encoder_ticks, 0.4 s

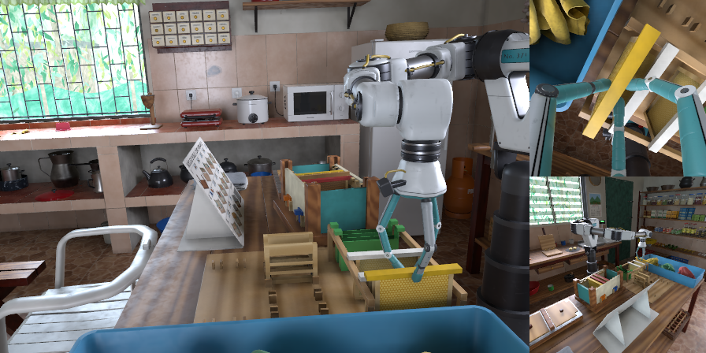R joints 84 -5 -91 56 -96 86 -9, 549 186 143, 0 0 -100, -34 -94 0, 20, tips 0 -16 200, 14 10 200, -13 10 199. Torso joints 416. Base. Camera 1018 672 496, -36 -90 -26, -92 38 -4
3007,1996,1016,2688,961,3030,1947,20,0,-16,200,14,10,200,-13,10,199,416,0,0,2048

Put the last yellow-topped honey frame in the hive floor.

3092,2041,1063,2759,1013,3112,1965,5,0,4,193,6,-5,195,-6,-5,194,416,0,0,2048
